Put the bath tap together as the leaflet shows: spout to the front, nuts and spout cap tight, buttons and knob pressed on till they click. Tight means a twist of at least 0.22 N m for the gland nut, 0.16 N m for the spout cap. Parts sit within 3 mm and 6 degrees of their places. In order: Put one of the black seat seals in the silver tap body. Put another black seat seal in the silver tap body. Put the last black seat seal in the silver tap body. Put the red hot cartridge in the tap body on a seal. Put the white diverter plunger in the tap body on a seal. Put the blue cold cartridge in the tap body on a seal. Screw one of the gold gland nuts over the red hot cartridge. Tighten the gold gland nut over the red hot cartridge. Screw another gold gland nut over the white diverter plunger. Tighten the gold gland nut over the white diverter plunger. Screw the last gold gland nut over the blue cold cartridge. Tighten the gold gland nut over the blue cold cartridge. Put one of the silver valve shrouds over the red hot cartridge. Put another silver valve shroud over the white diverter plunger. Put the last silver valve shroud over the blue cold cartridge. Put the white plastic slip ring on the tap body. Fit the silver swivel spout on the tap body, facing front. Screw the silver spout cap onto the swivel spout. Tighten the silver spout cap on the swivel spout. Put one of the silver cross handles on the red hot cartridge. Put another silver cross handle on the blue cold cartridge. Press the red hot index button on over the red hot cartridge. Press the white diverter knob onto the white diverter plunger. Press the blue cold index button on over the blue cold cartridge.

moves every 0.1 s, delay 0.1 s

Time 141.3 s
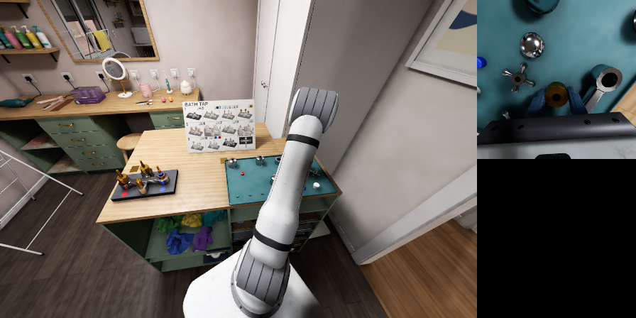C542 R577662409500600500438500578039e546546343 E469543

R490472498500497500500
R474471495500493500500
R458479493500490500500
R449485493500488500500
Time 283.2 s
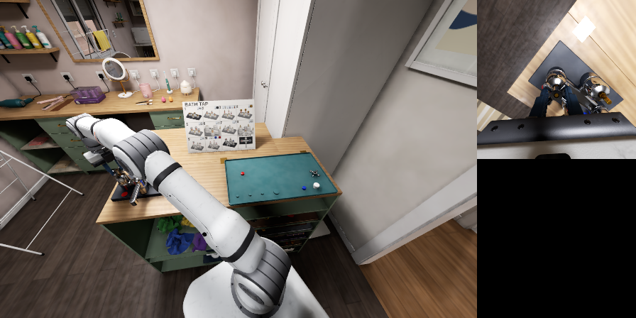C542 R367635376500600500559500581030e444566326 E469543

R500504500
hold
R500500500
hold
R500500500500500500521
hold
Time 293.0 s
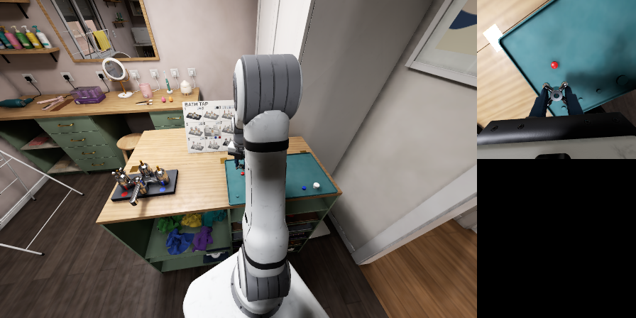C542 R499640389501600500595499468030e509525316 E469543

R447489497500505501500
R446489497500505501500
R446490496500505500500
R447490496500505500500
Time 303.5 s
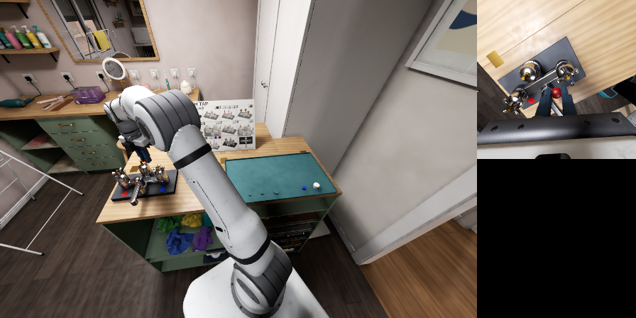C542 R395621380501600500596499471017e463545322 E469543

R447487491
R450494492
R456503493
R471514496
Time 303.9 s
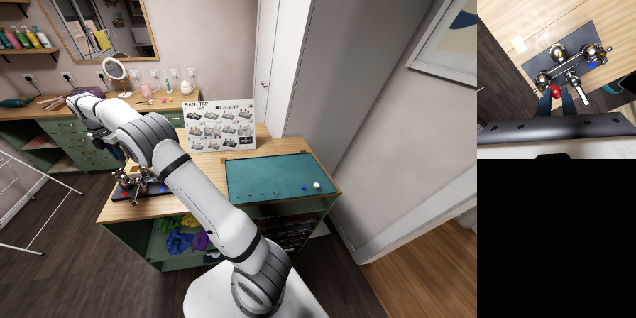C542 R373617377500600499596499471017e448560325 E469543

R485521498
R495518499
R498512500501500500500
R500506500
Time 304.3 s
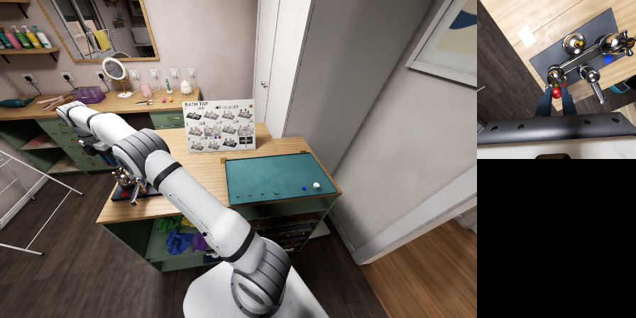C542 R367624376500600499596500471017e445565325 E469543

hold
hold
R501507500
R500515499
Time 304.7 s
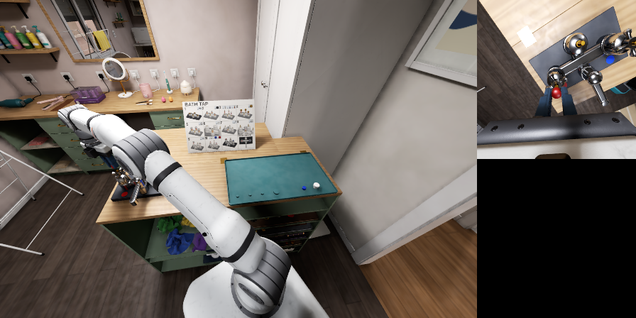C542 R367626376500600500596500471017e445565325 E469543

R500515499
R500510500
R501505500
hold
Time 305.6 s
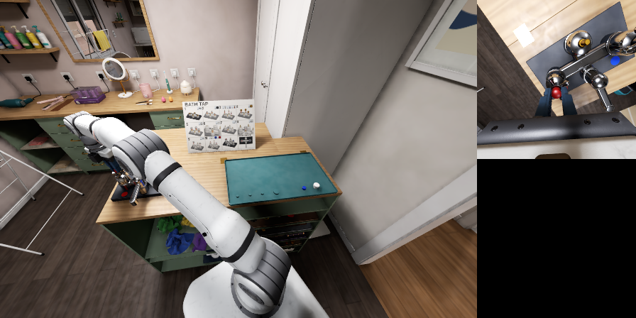C542 R367632376500600500596500471017e444565325 E469543

R500505500
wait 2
R500502500
R500499500
R500498500
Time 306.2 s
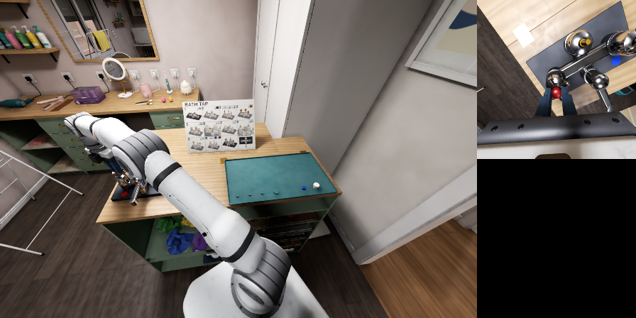C542 R367632376500600500596500471017e444565325 E469543

hold
hold
R500498500500500500514
R500498500500500500513
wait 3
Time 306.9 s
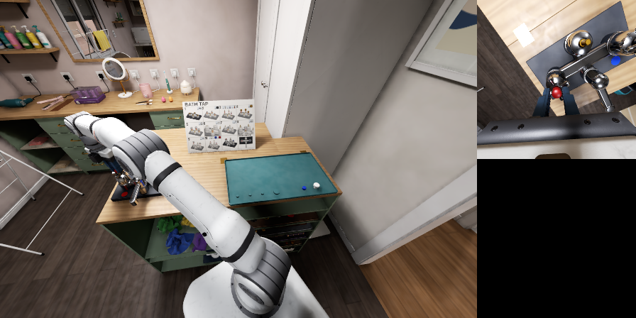C542 R367632376500600500596500471030e444565325 E469543

hold
hold
hold
R504486500
R511474500500500500512
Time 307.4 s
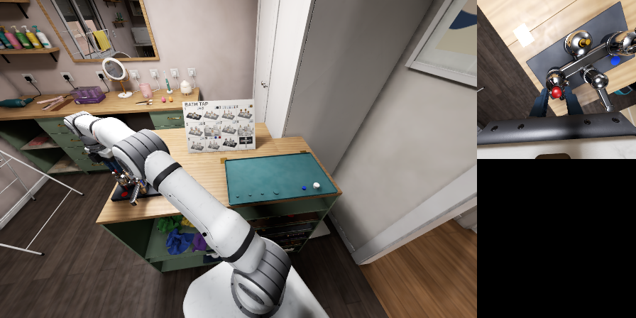C542 R367632376501600500596499471030e444565325 E469543

R529478500
R547492500
R555501500
R556504499
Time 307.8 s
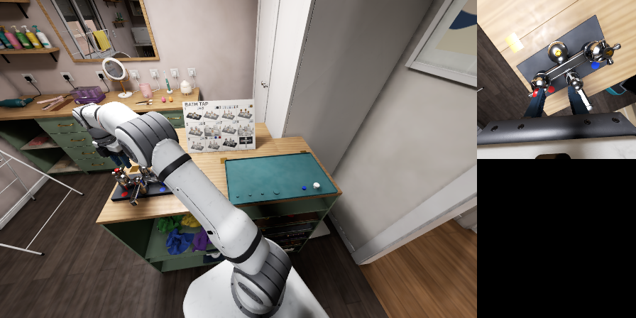C542 R384625376500600500596500471042e458548322 E469543

R555506499
R555505500
R555505500
R555506500
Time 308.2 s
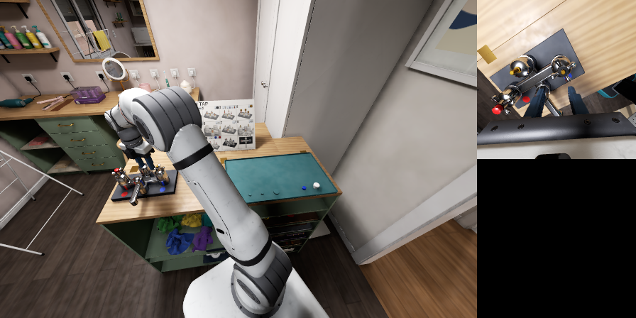C542 R408628376500600500596500471042e473536318 E469543

R555506500
R555505500
R555505500
R554506500
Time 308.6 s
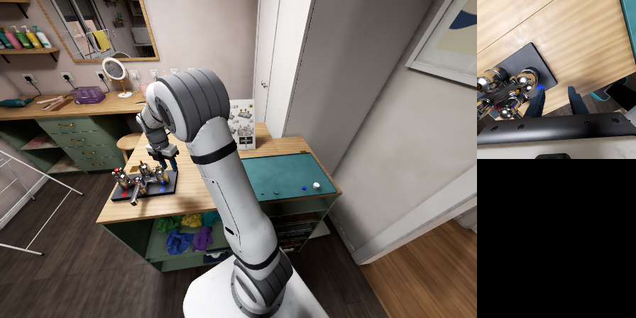C542 R433630376500600500596500471042e486528313 E469543

R554506500
R555506500
R555505500500500500500
R554505500
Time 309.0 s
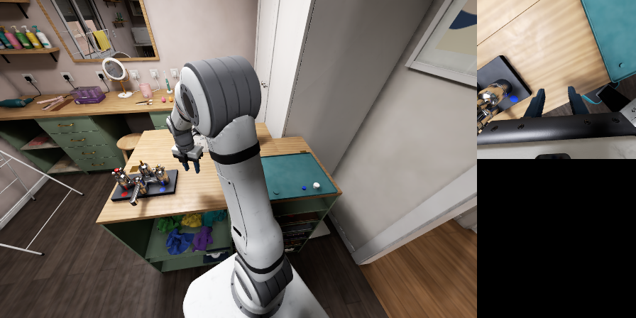C542 R457633376500600500596500471042e498524309 E469543

R554506500
R555506500
R555506500
R554506500
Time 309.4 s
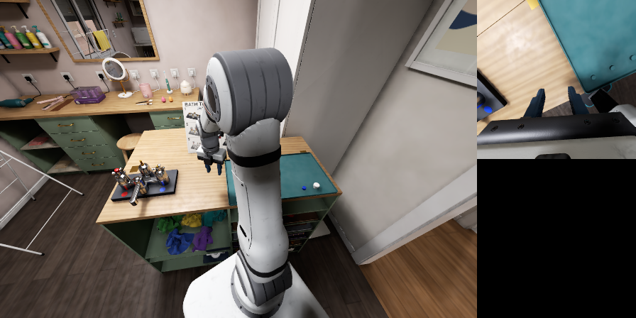C542 R478635376499600501596501471042e504522306 E469543

R554506501
R554506501
R554506501499500500500
R554505501
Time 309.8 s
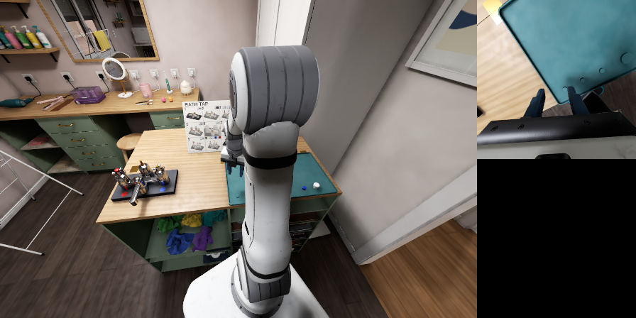C542 R501638376499600500596501471042e511521304 E469543

R555506501
R555506501
R555506501
R555506501
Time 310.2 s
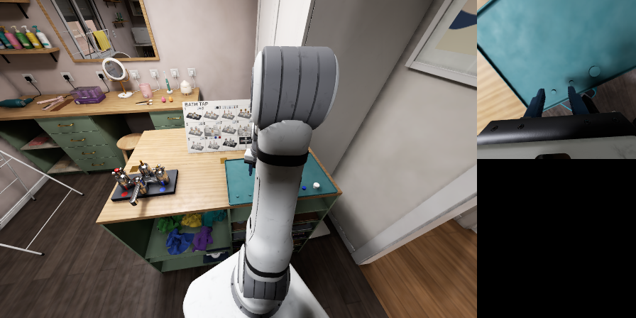C542 R528641376499600500596501471042e520521307 E469543

R555506501
R555506502
R555506502
R555506502
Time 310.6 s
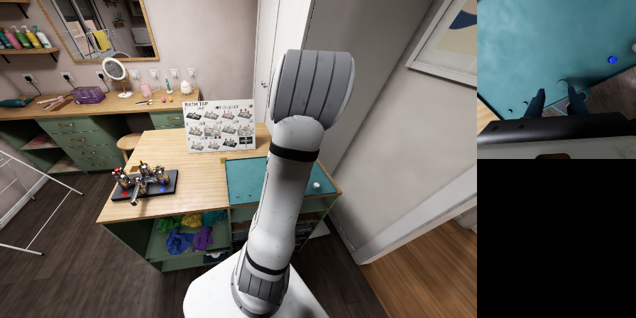C542 R552644376499600500596501471042e528523311 E469543

R555506501
R555507501
R555506502
R555506502
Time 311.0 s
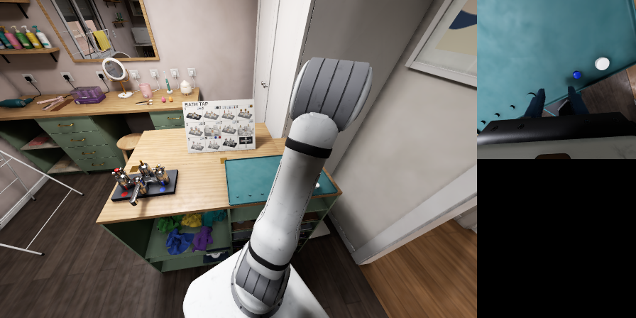C542 R576647376500600500596500471042e539527316 E469543

R551506502
R545507502
R533511502
R522516501
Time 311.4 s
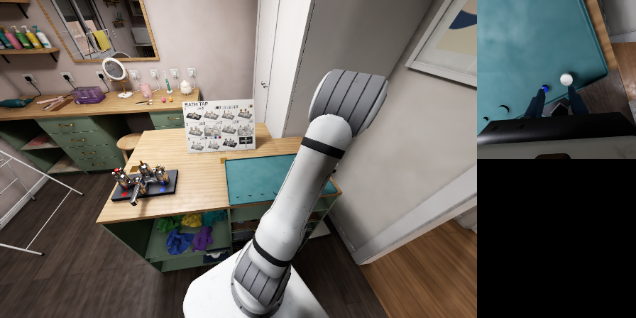C542 R594649376500600500596500471042e548531319 E469543

R511515501
R503511500
hold
hold
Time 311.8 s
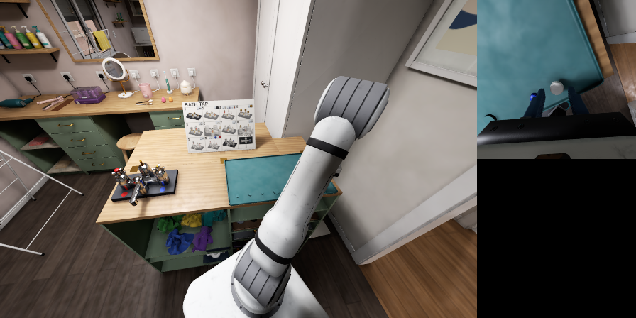C542 R598655376500600500596500471042e553535323 E469543

R500500500
hold
R500501500
R500507500
R501513500
R501514500
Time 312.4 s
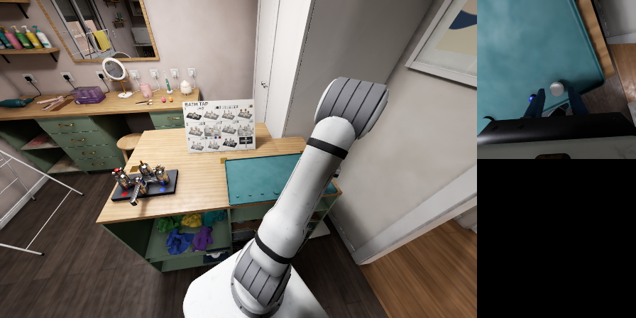C542 R598658376500600500596499471042e554536324 E469543

R500511500
R500506500
R500502500
hold
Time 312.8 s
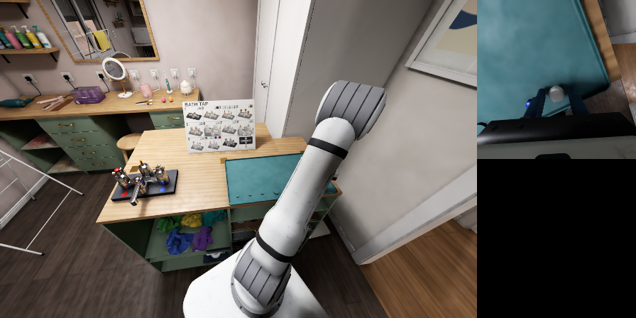C542 R598661376500600500596499471042e555538325 E469543

R500500500501500500477
hold
hold
hold
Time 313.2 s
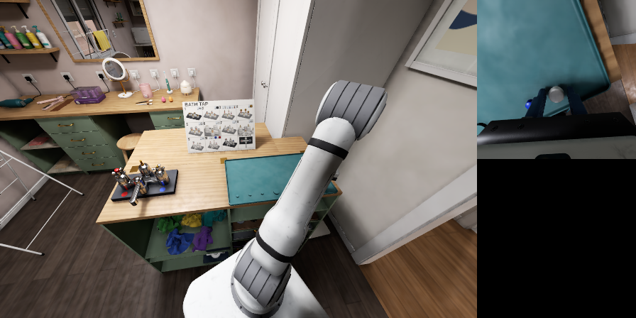C542 R598661376500600500596500471034e555538325 E469543

hold
hold
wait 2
R494487500500500500490
R485476501
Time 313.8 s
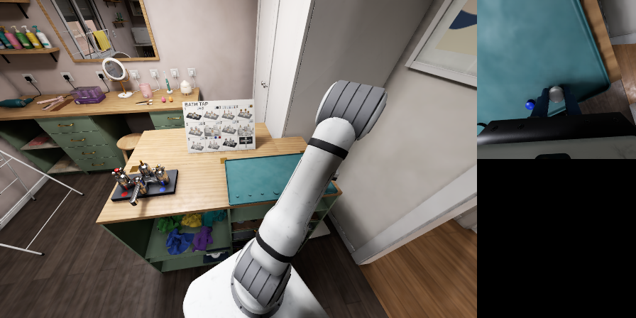C542 R598661376500600500596500471026e554537324 E469543

R467477502
R452486503
R446490504
R445491503
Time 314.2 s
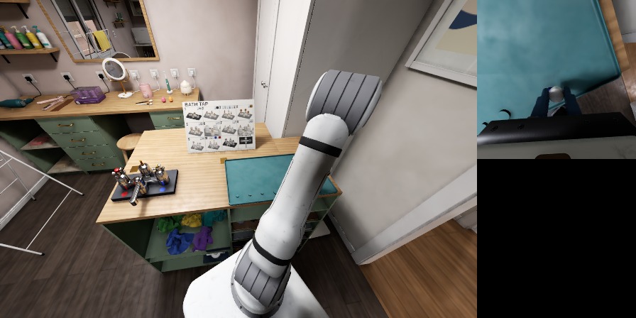C542 R582652378501600500596499471026e542530320 E469543

R445491503
R445491503
R445491503
R445491504
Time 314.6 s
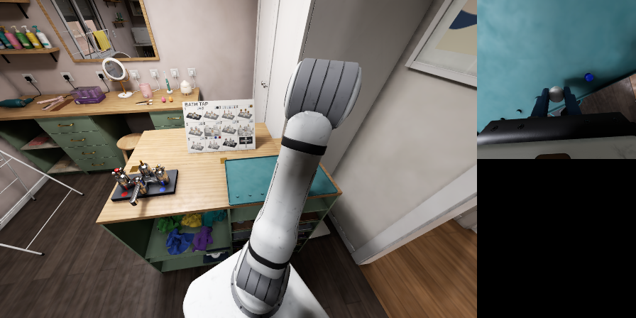C542 R558648379501600501596499471026e530525316 E469543

R445491504
R445491503
R445490504
R445491504
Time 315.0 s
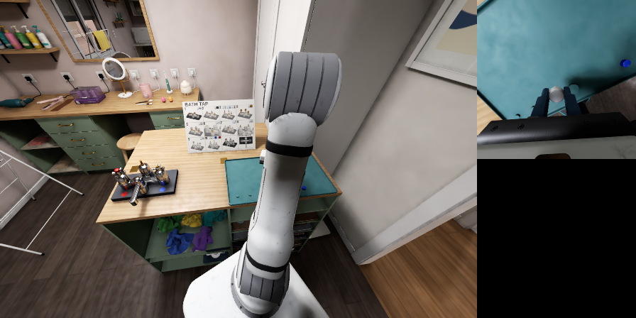C542 R537645380501600501596499471026e523524313 E469543

R445491504
R445491504
R445490505
R445490505
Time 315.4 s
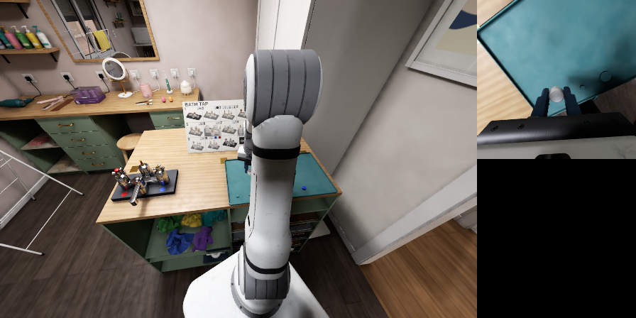C542 R510641382501600501596500471026e513523310 E469543

R445491504499500500500
R445491505
R445491505
R445491504
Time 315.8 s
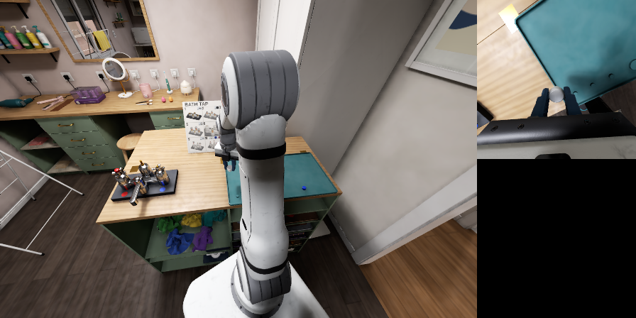C542 R489637384501600500596499471026e508523311 E469543

R444491504
R444492505
R444491505
R445491505
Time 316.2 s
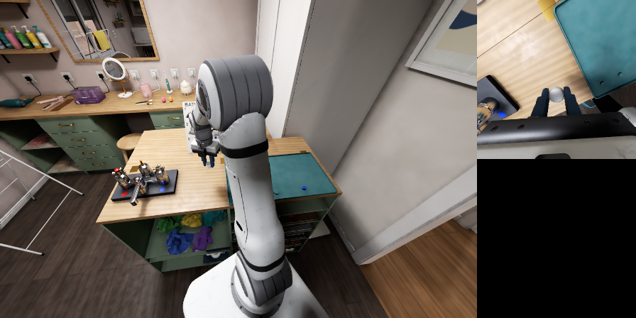C542 R462633386501600500596499471026e496526315 E469543

R445491504
R445491504
R444491504
R445491505
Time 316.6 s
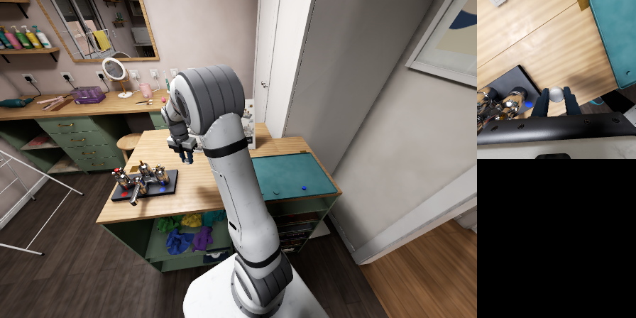C542 R440629387501600500596499471026e488530319 E469543

R445491505
R445491504501500500500
R445491503
R445491504
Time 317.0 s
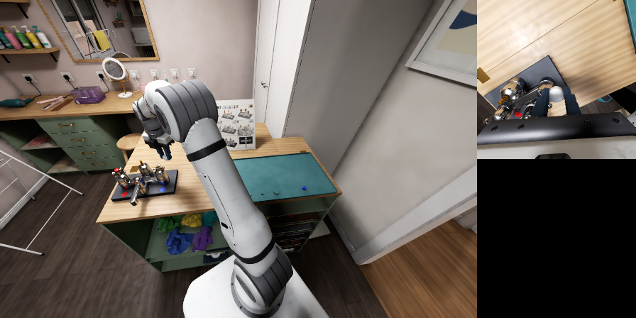C542 R416625389501600500596499471026e475538324 E469543

R449492504
R454493503
R463496502
R472499502
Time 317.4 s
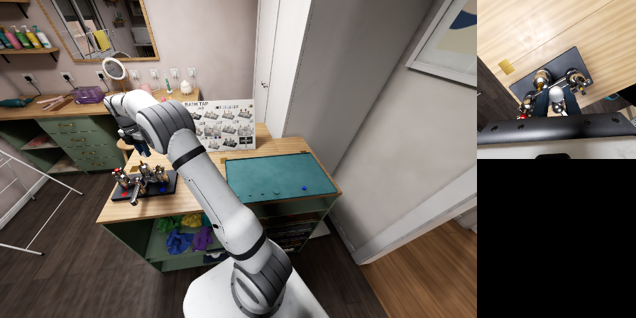C542 R394621390501600500596499471026e462550328 E469543

R484504502
R494507501
hold
hold
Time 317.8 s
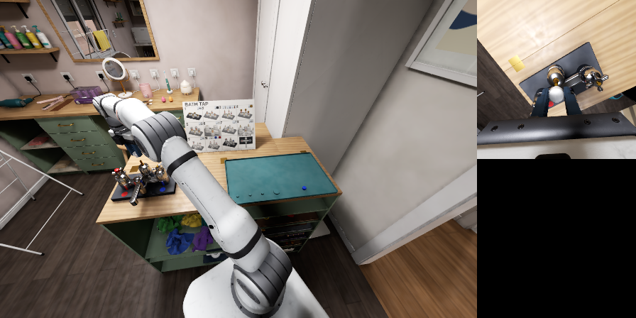C542 R386623391501600500596499471026e456557331 E469543

R500500500
hold
R500501500
R500508499
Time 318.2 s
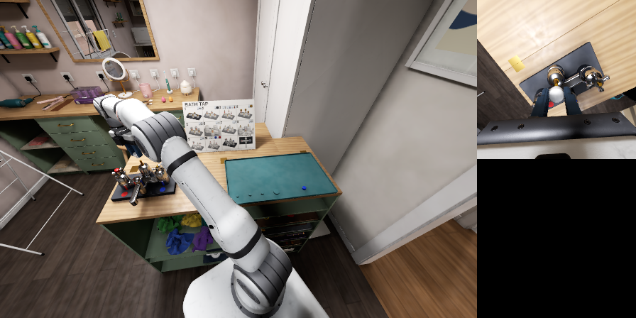C542 R386623391500600500596500471026e456557331 E469543

R500515499
R500515500
R500511500
R501506500
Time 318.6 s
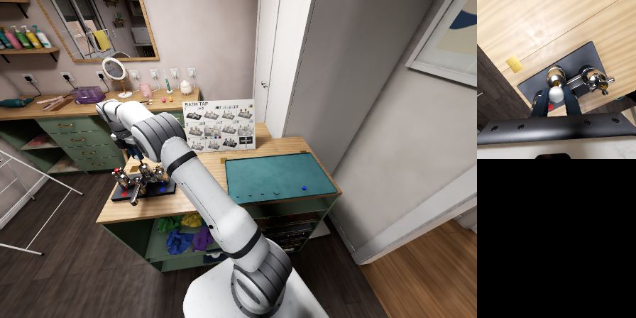C542 R386629391500600500596500471026e455557331 E469543

R500502500
hold
hold
R500503500
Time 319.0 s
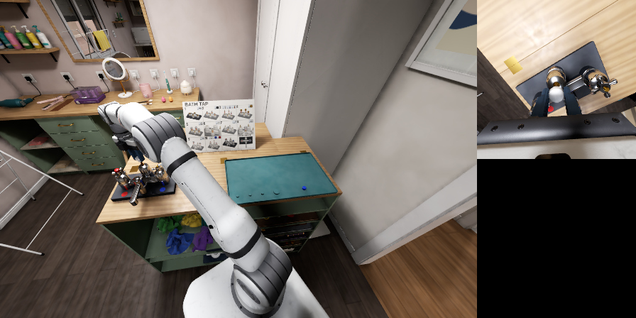C542 R386630391500600500596500471026e455557331 E469543

R500507500
hold
R500504499
hold
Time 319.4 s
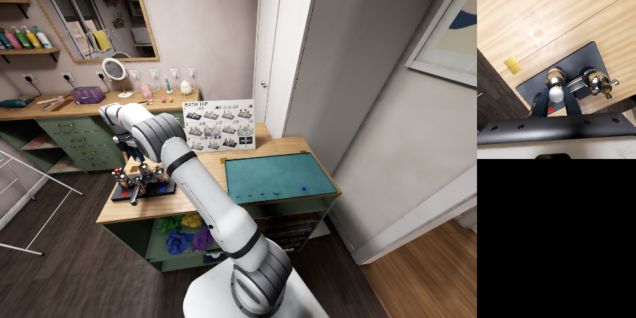C542 R386631391500600500596500471026e455557331 E469543

hold
R500501499
R500499499
R500498499
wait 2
R500498499500500500515
R500498499500500500514
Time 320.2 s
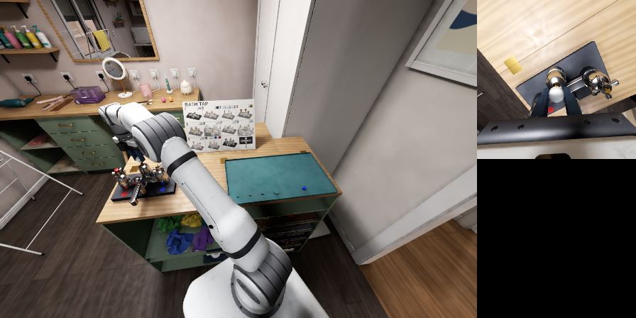C542 R386631391500600500596500471026e456557331 E469543

hold
R500500500
hold
hold
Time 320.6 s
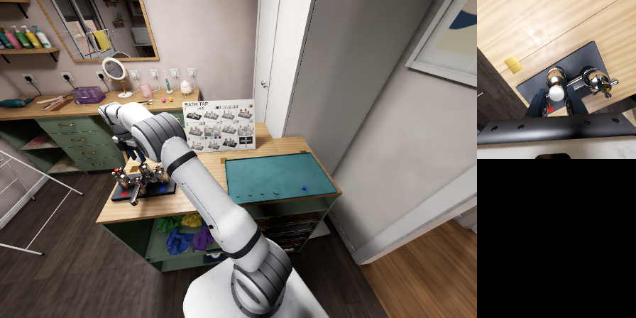C542 R386630391500600500596500471040e455557331 E469543

hold
hold
R505486500
R512475499500500500492
R530480497
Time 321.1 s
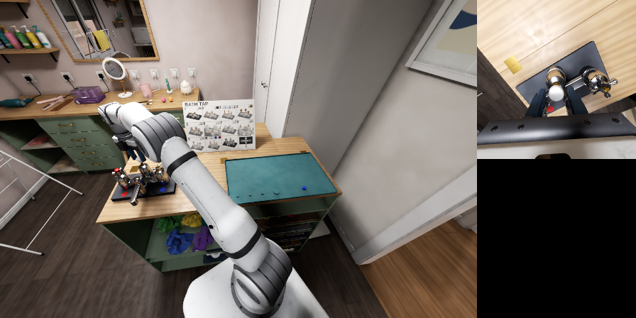C542 R387628391500600500596500471040e456556331 E469543

R546495496
R554504495
R556507495
R555508495
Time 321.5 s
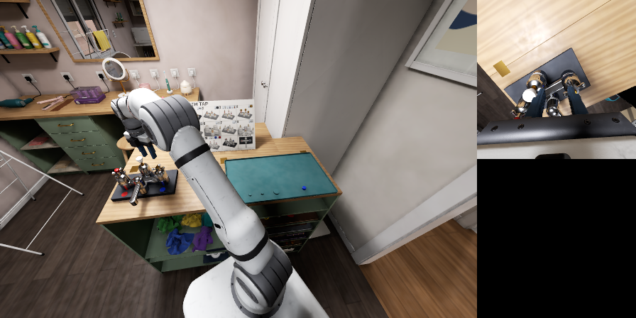C542 R407625389499600500596501471038e472540325 E469543

R555508495
R555508495
R555509495
R555509495
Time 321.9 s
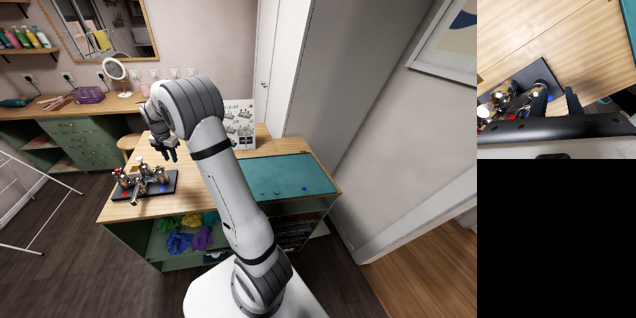C542 R431629387500600501596501471032e485532320 E469543

R554508495
R554508495
R555509495
R555509495
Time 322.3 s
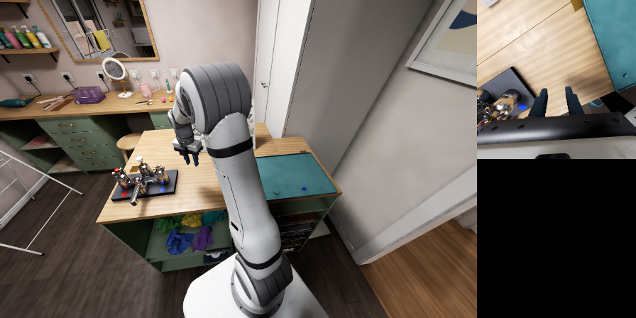C542 R455633385500600501596501471032e496526315 E469543

R554508495
R554508495499500500500
R554509495
R555509496
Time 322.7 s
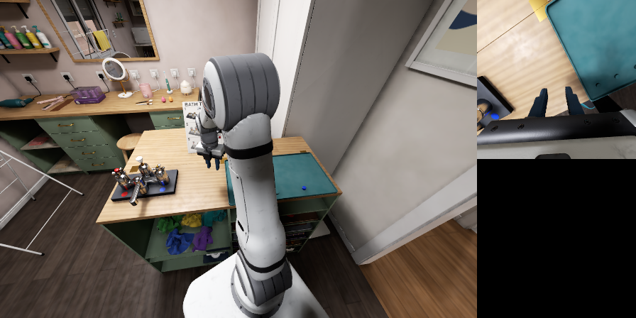C542 R479637383499600500596501471032e505524312 E469543

R555509495
R554509495
R554509496
R554509496
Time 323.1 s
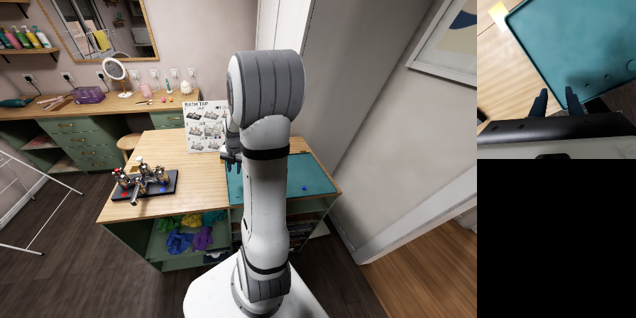C542 R502641381499600500596501471032e513523311 E469543

R555508496
R555508496
R554509496
R554509497
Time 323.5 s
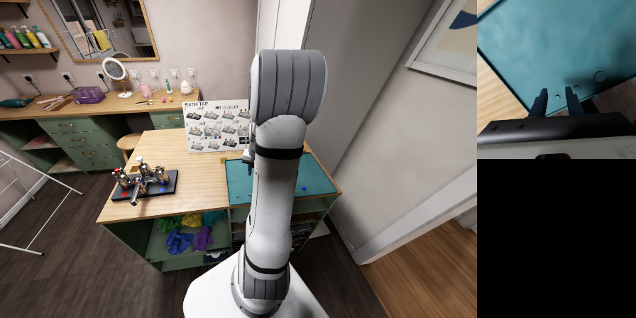C542 R523644379499600500596501471032e519523311 E469543

R555509496
R555509496
R555509497
R555509497
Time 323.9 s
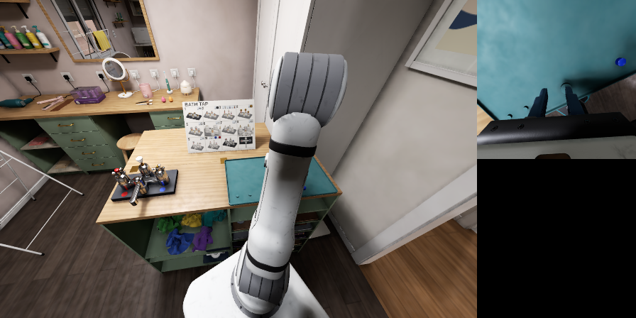C542 R547648377500600500596500471032e527524314 E469543

R554509497
R551508497500500500500
R546508498
R537508498
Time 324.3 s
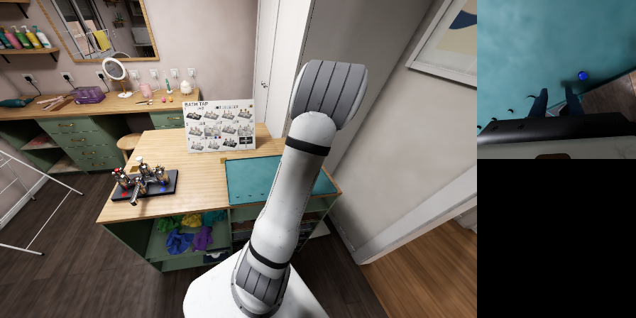C542 R573653375499600500596501471032e541529319 E469543

R528508499
R516509500
R506509500
R501505500
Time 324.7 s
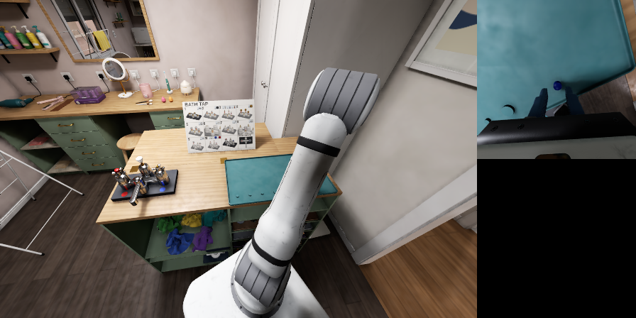C542 R583656374499600500596501471032e545531321 E469543

hold
hold
hold
R500507501
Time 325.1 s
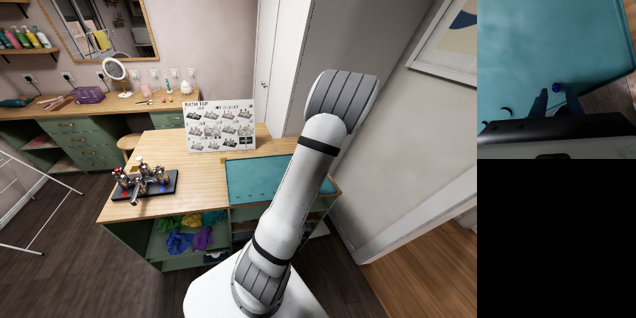C542 R583657374500600500596500471032e546532321 E469543

R500513500
R500514500
R500510500
R500506500
